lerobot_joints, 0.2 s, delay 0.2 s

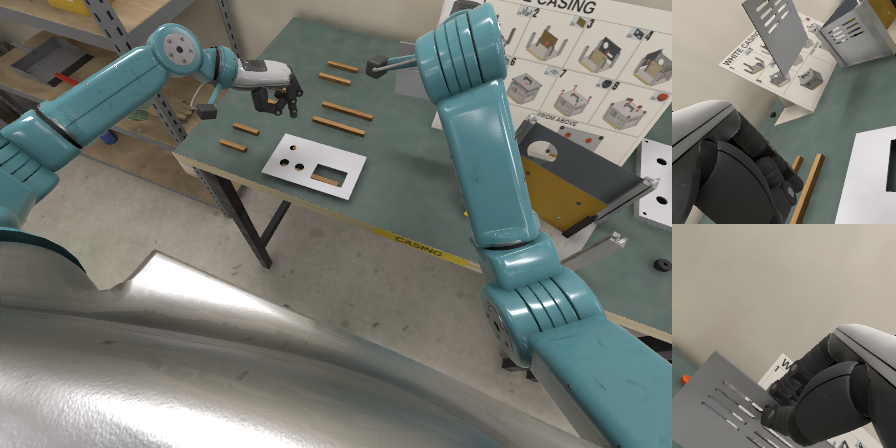R joints 47 -14 -39 93 -25 -78 36, 592 47 1124, 53 2 -85, 85 4 53, 0, tips 16 40 124, 22 51 126, 5 53 125. L joints 30 57 -26 95 91 -47 -38, 522 299 979, 22 -22 -95, -67 67 -31, 0, tips 21 -44 80, 18 -48 125, 6 -43 74. Torso joints 369. Base. Head 23 62. Camera 108 25 1406, 44 19 -88, 39 -92 0
{"right_j1.pos": 46.6, "right_j2.pos": -13.6, "right_j3.pos": -39.3, "right_j4.pos": 93.1, "right_j5.pos": -25.4, "right_j6.pos": -78.4, "right_j7.pos": 36.1, "right_grip.pos": 0, "right_thumb_x.pos": 16.3, "right_thumb_y.pos": 40.1, "right_thumb_z.pos": 123.8, "right_index_x.pos": 22.3, "right_index_y.pos": 51.5, "right_index_z.pos": 126.0, "right_middle_x.pos": 4.9, "right_middle_y.pos": 52.7, "right_middle_z.pos": 125.4, "left_j1.pos": 29.7, "left_j2.pos": 56.8, "left_j3.pos": -25.8, "left_j4.pos": 95.1, "left_j5.pos": 90.8, "left_j6.pos": -47.5, "left_j7.pos": -37.7, "left_grip.pos": 0, "left_thumb_x.pos": 20.6, "left_thumb_y.pos": -43.8, "left_thumb_z.pos": 80.4, "left_index_x.pos": 17.6, "left_index_y.pos": -47.8, "left_index_z.pos": 124.6, "left_middle_x.pos": 5.9, "left_middle_y.pos": -43.4, "left_middle_z.pos": 74.3, "t1.pos": 368.5, "forward.pos": 0.0, "left.pos": 0.0, "turn_left.pos": 0.0, "pan.pos": 23.0, "tilt.pos": 61.6}

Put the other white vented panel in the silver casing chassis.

{"right_j1.pos": 49.8, "right_j2.pos": 4.2, "right_j3.pos": -40.6, "right_j4.pos": 105.6, "right_j5.pos": -2.2, "right_j6.pos": -79.9, "right_j7.pos": 32.7, "right_grip.pos": 0, "right_thumb_x.pos": 18.3, "right_thumb_y.pos": 53.0, "right_thumb_z.pos": 119.0, "right_index_x.pos": 20.4, "right_index_y.pos": 41.0, "right_index_z.pos": 121.9, "right_middle_x.pos": 4.9, "right_middle_y.pos": 47.0, "right_middle_z.pos": 122.5, "left_j1.pos": 29.6, "left_j2.pos": 56.8, "left_j3.pos": -25.7, "left_j4.pos": 95.0, "left_j5.pos": 90.8, "left_j6.pos": -47.5, "left_j7.pos": -37.8, "left_grip.pos": 0, "left_thumb_x.pos": 20.6, "left_thumb_y.pos": -43.9, "left_thumb_z.pos": 80.5, "left_index_x.pos": 17.7, "left_index_y.pos": -48.3, "left_index_z.pos": 125.0, "left_middle_x.pos": 5.8, "left_middle_y.pos": -43.2, "left_middle_z.pos": 74.4, "t1.pos": 368.6, "forward.pos": 0.1, "left.pos": -0.3, "turn_left.pos": 0.0, "pan.pos": 23.0, "tilt.pos": 61.6}
